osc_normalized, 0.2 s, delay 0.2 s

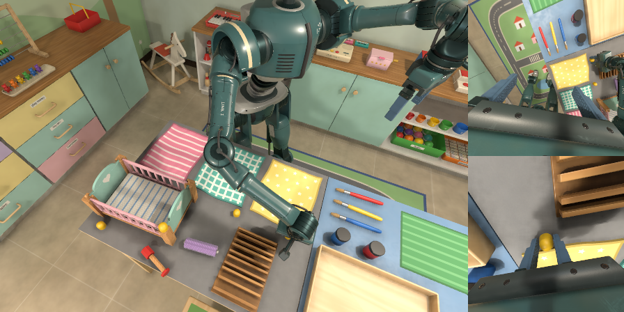R 518 -271 16, -13 16 -98, -80 -59 1, 29. L 478 45 429, 0 0 -100, 0 -100 0, 110. Base. Camera 620 -605 846, -48 35 -81, 55 84 4

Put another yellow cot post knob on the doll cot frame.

[0.000, 0.000, 0.066, 0.000, 0.000, 0.000, 1.00, 0.000, 0.000, 0.000, 0.000, 0.000, 0.000, -1.00, 0.000, 0.000, 0.000]
